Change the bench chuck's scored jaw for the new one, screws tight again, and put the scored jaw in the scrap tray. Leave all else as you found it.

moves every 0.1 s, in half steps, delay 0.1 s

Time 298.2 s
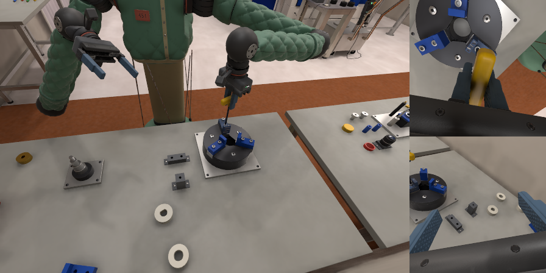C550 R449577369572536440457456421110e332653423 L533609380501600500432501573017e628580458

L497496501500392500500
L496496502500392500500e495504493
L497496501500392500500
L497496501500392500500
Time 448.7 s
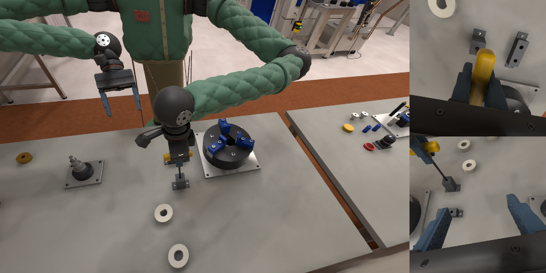C550 R446605360530562428407500462080e306553394 L492621326500600500477500597017e588577408

L499508502
L499508502e490504494
L501508503
L501508503
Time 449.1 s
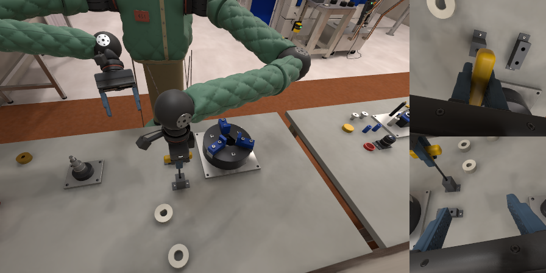C550 R446605360530562428407500462080e306553394 L492624326500600500477500597017e588578408

L501510503
L501508503
L501508503
L501508503
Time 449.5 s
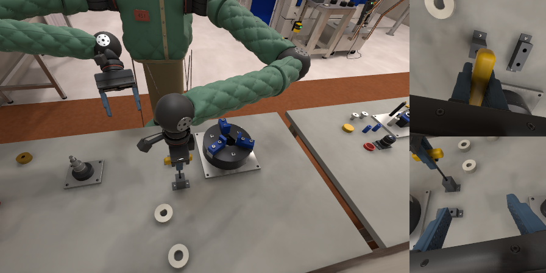C550 R446605360530562428407500462080e306552394 L492626326500600499477500597017e588579408

L501508503
L501508503
L501508503
L501508503
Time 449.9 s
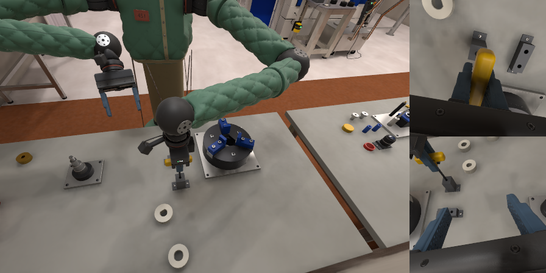C550 R446605360530562428407500462080e306552394 L492629326500600499477501597017e588580409

L501508503
L499508502
L499508502
L501508503
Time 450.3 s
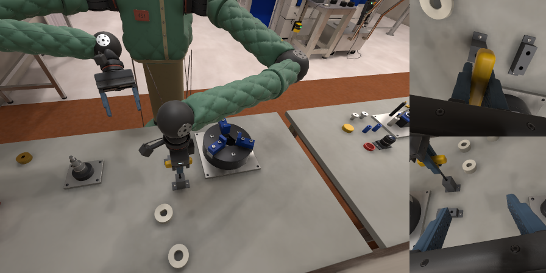C550 R446605360530562428407500462080e306552394 L492631326500600499477501597017e588581409

L501508503
L501506503
L501506503
L501506503
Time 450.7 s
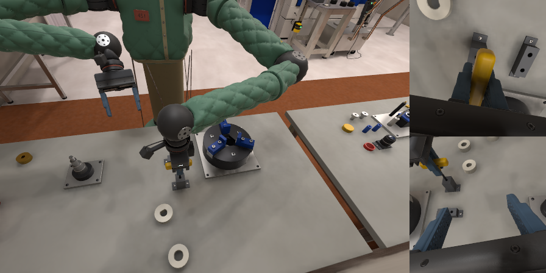C550 R446605360530562428407500462080e306552394 L492634326500600499477501597017e588582409

hold
hold
L501498503500500500528
hold
hold
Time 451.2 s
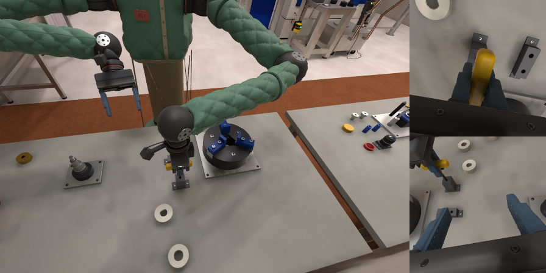C550 R446605360530562428407500462080e306552394 L492635326500600499477501597017e588583409

hold
hold
hold
L500486500
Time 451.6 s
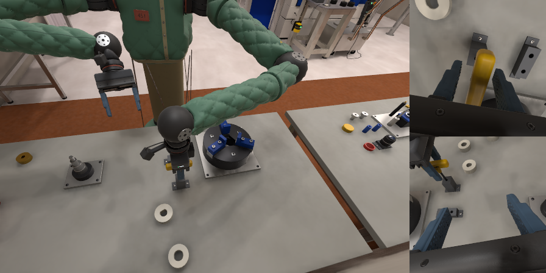C550 R446605360530562428407500462080e306552394 L492635326500600499477501597045e588583409

L500474500
L501456503
L500440504
L500432504496494500500
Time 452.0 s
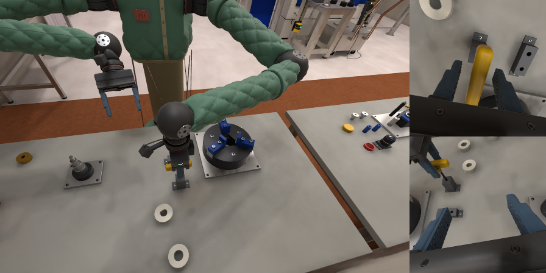C550 R446605360530562428407500462080e306552394 L492630326500600499477501597045e588581409

L502438504490484501535
L501446505482474503500
L500458507474466506500
L502464508469458510500
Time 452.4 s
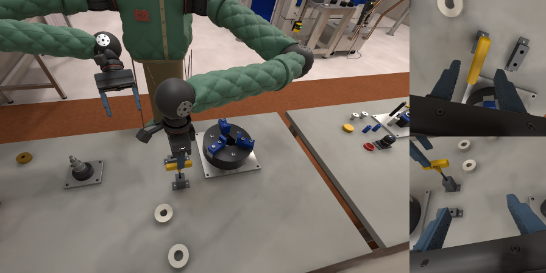C550 R446605360530562428407500462080e306552394 L491617326499600492467508594060e591576410

L504468509467454513500
L503472511465454517500
L501476510464456518500
L501476510465456521500
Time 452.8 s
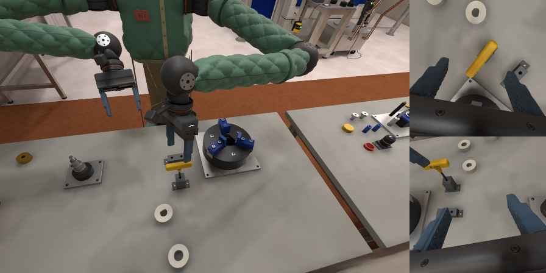C550 R446605360530562428407500462080e306552394 L492611328497594467437524574080e598577416

L499474509464460526500
L501476510465460528500
L500476512466462531500
L500474512467464534500
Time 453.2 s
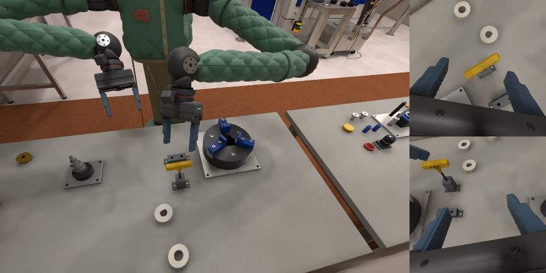C550 R447605360530562428407500462080e306553394 L492606329495581442413525543080e603583422

L500474512469468533500
L501476510473474531500e507534520
L500482507476478525500
L500486507483486518500
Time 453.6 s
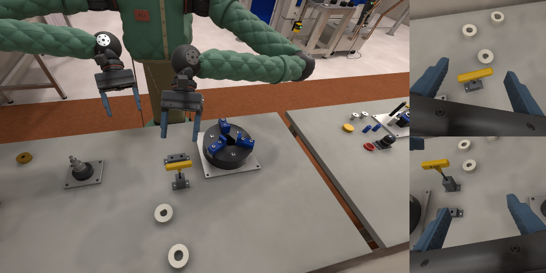C550 R447605360530562428407500462080e306553394 L492601332493565424402509516080e606591428

L499492506491492511500
L501492503494496506500
L499496502
hold
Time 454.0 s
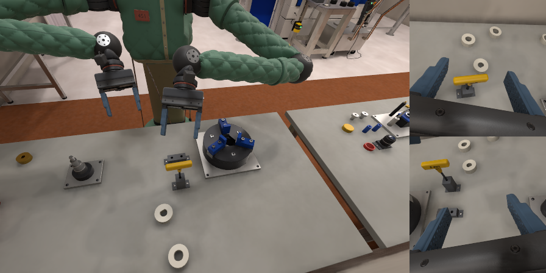C550 R447605360530562428407500462080e306553394 L492599332493557418400500508080e607594430

hold
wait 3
L497498501
hold
hold
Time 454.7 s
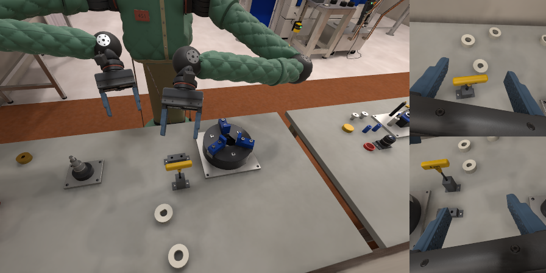C550 R447605360530562428407500462080e306553394 L492599332493557418400500508080e607595430

hold
hold
hold
hold
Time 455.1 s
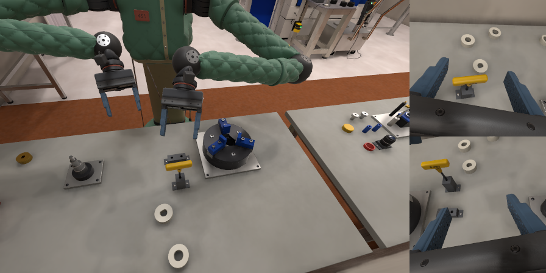C550 R447605360530562428407500462080e306553394 L492599332493557418400500508080e607595430

hold
hold
hold
hold
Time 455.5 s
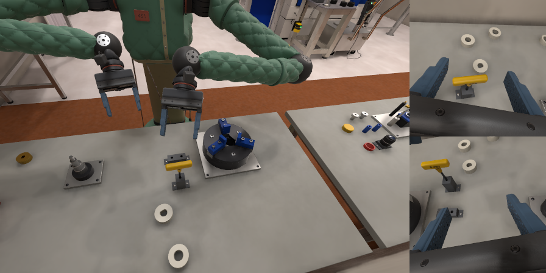C550 R447605360530562428407500462080e306553394 L492599332493557418400500508080e607595430

done
